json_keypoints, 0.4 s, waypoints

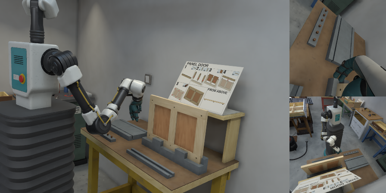R 468 -262 197, 9 -21 -97, 55 82 -13, 38, tips 15 20 124, 23 73 125, 6 73 125, -10 40 66, -22 39 60. Base. Camera -659 -1119 607, 80 57 -19, 59 -80 8
{"arm": {"points": [456.7, -236.5, 314.0, 451.9, -286.0, 201.0, 484.1, -238.3, 193.6], "thumb": [15.4, 20.3, 124.3], "index": [23.2, 73.4, 125.4], "middle": [6.1, 73.1, 124.9], "ring": [-10.0, 40.1, 66.1], "little": [-21.6, 38.6, 59.8]}, "base": [0.0, 0.0, 0.000]}

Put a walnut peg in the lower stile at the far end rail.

{"arm": {"points": [412.7, -180.3, 209.3, 428.5, -215.2, 91.9, 435.6, -157.7, 90.1], "thumb": [15.3, 19.9, 124.1], "index": [23.9, 73.6, 125.1], "middle": [6.1, 72.9, 124.8], "ring": [-10.0, 40.0, 66.1], "little": [-21.4, 38.6, 59.8]}, "base": [-0.1, -0.1, 0.000]}
